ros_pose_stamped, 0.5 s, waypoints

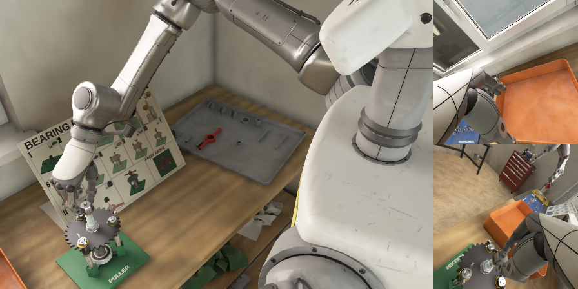R 595 14 217, 1 3 -100, 3 100 3, 8, tips 16 33 134, 17 67 135, 7 47 72, -11 44 63. L 596 374 342, 0 0 -100, -99 -11 0, 104, tips 9 10 133, 25 -112 135, 6 -113 135, -11 -113 131. Base. Camera 88 408 854, 33 -70 -63, -91 -42 0
right_pose: {position: {x: 0.5951, y: 0.0136, z: 0.2168}, orientation: {x: 0.014, y: 1.000, z: 0.013, w: 0.006}}
right_gripper: {position: 0.0084}
right_thumb: {thumb_x: 0.0157, thumb_y: 0.0328, thumb_z: 0.1339}
right_index: {index_x: 0.0166, index_y: 0.0675, index_z: 0.1347}
right_middle: {middle_x: 0.0071, middle_y: 0.0475, middle_z: 0.0720}
right_ring: {ring_x: -0.0107, ring_y: 0.0444, ring_z: 0.0632}
left_pose: {position: {x: 0.5956, y: 0.3745, z: 0.3419}, orientation: {x: 0.745, y: -0.667, z: -0.003, w: 0.001}}
left_gripper: {position: 0.1037}
left_thumb: {thumb_x: 0.0088, thumb_y: 0.0099, thumb_z: 0.1331}
left_index: {index_x: 0.0249, index_y: -0.1124, index_z: 0.1348}
left_middle: {middle_x: 0.0065, middle_y: -0.1126, middle_z: 0.1353}
left_ring: {ring_x: -0.0114, ring_y: -0.1133, ring_z: 0.1313}
base: {forward: 0.0000, left: 0.0000, turn_left: 0.000}

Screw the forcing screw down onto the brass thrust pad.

right_pose: {position: {x: 0.5940, y: 0.0140, z: 0.2159}, orientation: {x: 0.497, y: 0.868, z: 0.010, w: 0.015}}
right_gripper: {position: 0.0000}
right_thumb: {thumb_x: 0.0167, thumb_y: 0.0488, thumb_z: 0.1291}
right_index: {index_x: 0.0188, index_y: 0.0529, index_z: 0.1300}
right_middle: {middle_x: 0.0071, middle_y: 0.0480, middle_z: 0.0680}
right_ring: {ring_x: -0.0107, ring_y: 0.0462, ring_z: 0.0603}
left_pose: {position: {x: 0.5957, y: 0.3752, z: 0.3415}, orientation: {x: 0.745, y: -0.667, z: -0.003, w: 0.000}}
base: {forward: 0.0000, left: 0.0002, turn_left: 0.000}
